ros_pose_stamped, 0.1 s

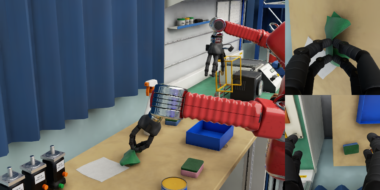R 496 -397 1127, 0 0 -100, 0 100 0, 126, tips 18 -74 147, 18 74 147, -18 74 147, -18 -74 147. L 612 184 912, 48 16 -86, -81 -28 -51, 0, tips 18 6 147, 18 -9 147, -18 -7 147, -18 7 147. Camera -95 1300 1517, 50 -82 -28, -86 -52 0
right_pose: {position: {x: 0.4956, y: -0.3973, z: 1.1266}, orientation: {x: 0.000, y: -1.000, z: 0.000, w: 0.001}}
right_gripper: {position: 0.1261}
right_thumb: {thumb_x: 0.0184, thumb_y: -0.0738, thumb_z: 0.1467}
right_index: {index_x: 0.0184, index_y: 0.0737, index_z: 0.1467}
right_middle: {middle_x: -0.0184, middle_y: 0.0737, middle_z: 0.1467}
right_ring: {ring_x: -0.0184, ring_y: -0.0737, ring_z: 0.1467}
left_pose: {position: {x: 0.6118, y: 0.1843, z: 0.9122}, orientation: {x: -0.784, y: 0.562, z: -0.156, w: 0.215}}
left_gripper: {position: 0.0000}
left_thumb: {thumb_x: 0.0183, thumb_y: 0.0064, thumb_z: 0.1473}
left_index: {index_x: 0.0184, index_y: -0.0087, index_z: 0.1475}
left_middle: {middle_x: -0.0184, middle_y: -0.0071, middle_z: 0.1474}
left_ring: {ring_x: -0.0184, ring_y: 0.0074, ring_z: 0.1474}

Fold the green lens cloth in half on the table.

left_pose: {position: {x: 0.5914, y: 0.1771, z: 0.8965}, orientation: {x: -0.787, y: 0.564, z: -0.149, w: 0.204}}
left_thumb: {thumb_x: 0.0183, thumb_y: -0.0008, thumb_z: 0.1442}
left_index: {index_x: 0.0184, index_y: 0.0014, index_z: 0.1432}
left_middle: {middle_x: -0.0184, middle_y: 0.0028, middle_z: 0.1429}
left_ring: {ring_x: -0.0184, ring_y: -0.0023, ring_z: 0.1431}
